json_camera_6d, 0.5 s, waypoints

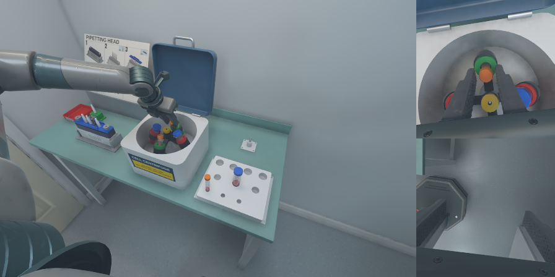R 536 70 220, 0 70 71, 94 25 -25, 128. L -153 -69 766, 16 37 92, 93 27 -27, 32. Base. Head 21 45. Camera 687, 0 -70 -71
{"right": {"position": [0.536, 0.070, 0.220], "rotation": [0.353, -0.664, 0.659, 0.936, 0.251, -0.248], "gripper": 0.128}, "left": {"position": [-0.153, -0.069, 0.766], "rotation": [0.343, -0.891, 0.296, 0.925, 0.266, -0.270], "gripper": 0.032}, "base": [0.000, 0.000, 0.000], "head": [0.361, 0.789]}

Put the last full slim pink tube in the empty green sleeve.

{"right": {"position": [0.536, 0.070, 0.219], "rotation": [0.353, -0.665, 0.658, 0.936, 0.251, -0.249], "gripper": 0.128}, "left": {"position": [-0.180, -0.105, 0.644], "rotation": [0.370, -0.773, 0.516, 0.926, 0.265, -0.268], "gripper": 0.083}, "base": [0.000, 0.000, 0.000], "head": [0.360, 0.789]}
